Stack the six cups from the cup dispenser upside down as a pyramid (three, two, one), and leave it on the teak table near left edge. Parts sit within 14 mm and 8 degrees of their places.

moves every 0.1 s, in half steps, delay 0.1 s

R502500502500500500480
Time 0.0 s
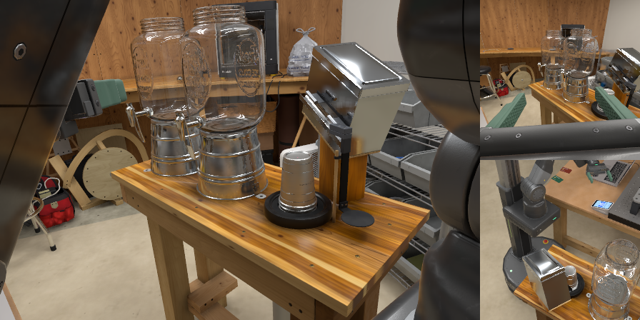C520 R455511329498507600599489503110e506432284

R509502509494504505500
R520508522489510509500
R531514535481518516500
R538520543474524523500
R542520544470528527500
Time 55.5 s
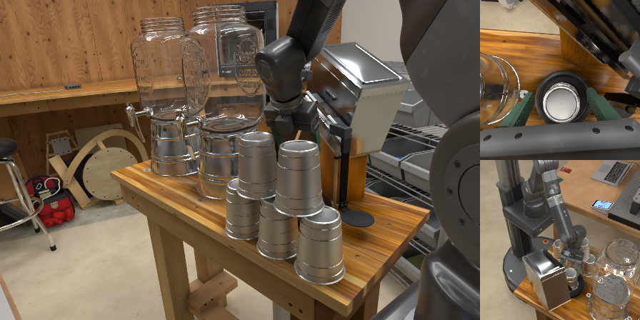C520 R531564436524591535582500443083e542437363

R497544494
R497550492
R495546492
R497538494500500500493
R498526496
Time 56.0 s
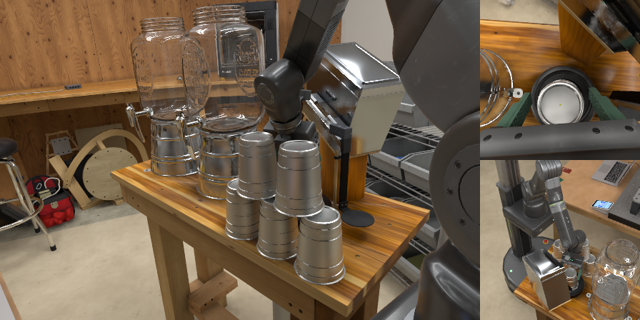C520 R530575435524591534582500443090e539443370

R500516496
R500508496
hold
hold
R500498498500500500490
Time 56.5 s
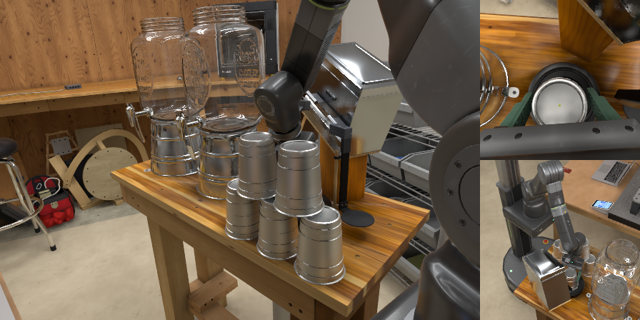C520 R530580435524591534582500443083e538445373

hold
hold
R504500496
R506498495
R504486496
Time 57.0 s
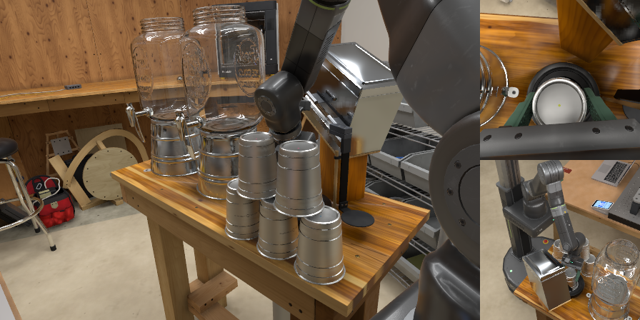C520 R530580435524591534582500443074e538445373

R502472498
R502458498
R500450498
R500450498
R500456498
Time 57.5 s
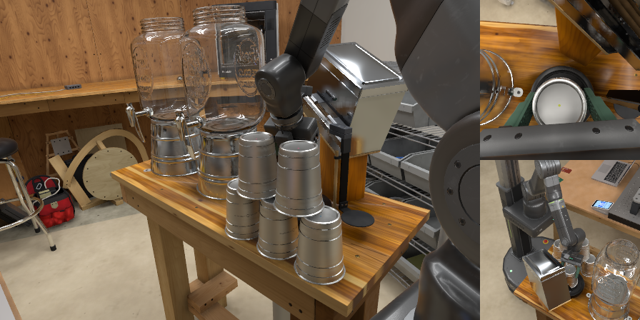C520 R531571434524591534582500443074e540441367

R500474498
hold
hold
R497484494
R495466488
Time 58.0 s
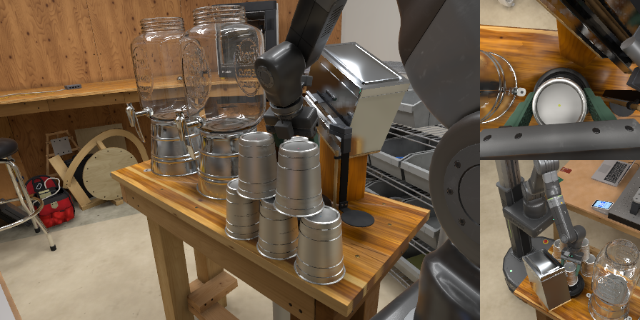C520 R531566434524591534582500443074e541438364

R494442482
R492426479
R492412477
R492406477
R490404477500496500500
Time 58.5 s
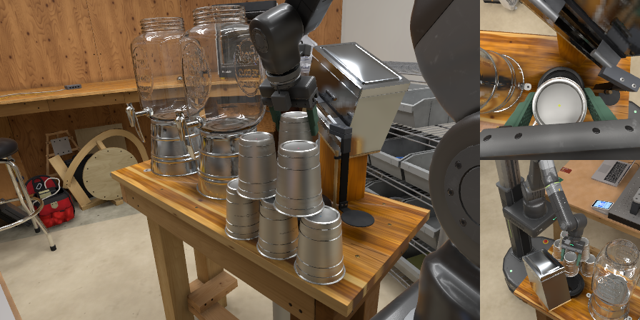C520 R529547430524591534582500443074e543430350

R490406475500492500500
R487406473500490500500
R485410467500488500500
R480420456500486500500
R474432440500486500500
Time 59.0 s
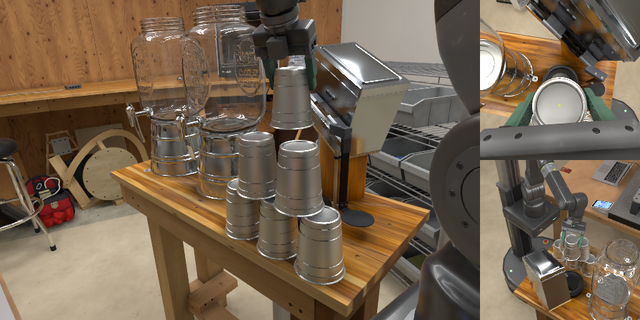C520 R525522422520591537587500451074e547422330

R469456427500488500500
R464482419500492500500
R467506425500496500500
R474522436
R482532460
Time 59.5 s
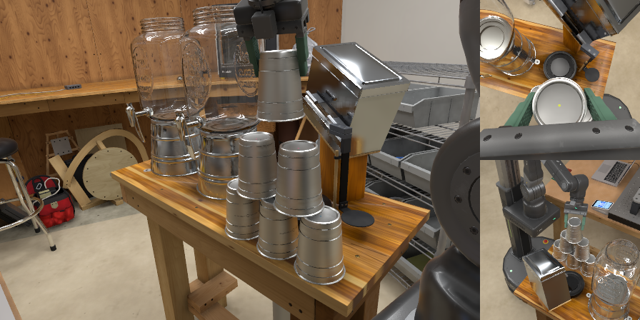C520 R516515402518591539591500458074e551419311

R490536479
R497534492
R500524496
R500518498
R500512500
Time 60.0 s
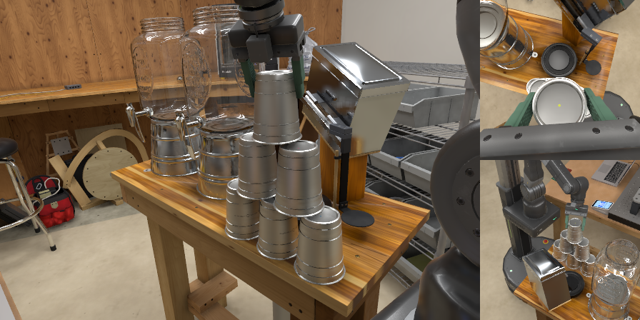C520 R514523398518591538591500458074e550419312

R500506500
hold
hold
R500502500500500500508
hold
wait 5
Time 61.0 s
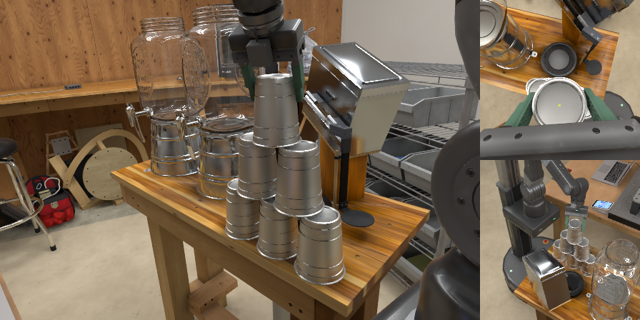C520 R514525398518591538591500458074e549419313

hold
R500490496
R497478490
R492460481502500498500
R487444467506500497500
